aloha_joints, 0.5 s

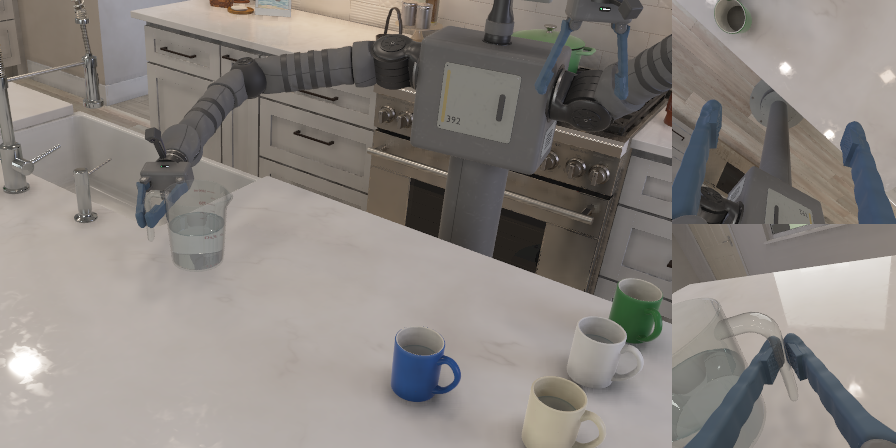R joints 66 66 -77 80 -17 10 -81, 753 -430 118, 91 37 -21, 35 -93 -11, 1. L joints 148 44 -108 92 -106 145 -162, 417 262 429, 0 -1 -100, 46 -89 0, 124. Camera 1703 436 789, -79 -39 -47, -46 88 6
[2.576, 0.769, -1.894, 1.598, -1.854, 2.537, -2.825, 1.00, 1.148, 1.160, -1.346, 1.395, -0.297, 0.175, -1.420, 0.01]

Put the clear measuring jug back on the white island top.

[2.576, 0.770, -1.893, 1.599, -1.854, 2.537, -2.825, 1.00, 1.185, 1.168, -1.379, 1.399, -0.295, 0.187, -1.379, 0.00]
